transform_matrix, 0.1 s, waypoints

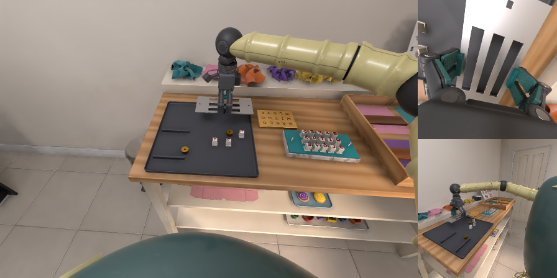R 711 200 909, 0 1 -100, 95 32 0, 106. Camera 124 31 1353, 63 26 -73, 37 -93 0
matrix: -0.316 0.949 0.003 0.711 0.949 0.316 0.005 0.200 0.004 0.005 -1.000 0.909; gripper: 0.106

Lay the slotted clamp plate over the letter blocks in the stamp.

matrix: -0.316 0.949 0.000 0.699 0.949 0.316 0.004 0.060 0.004 0.002 -1.000 0.927; gripper: 0.094
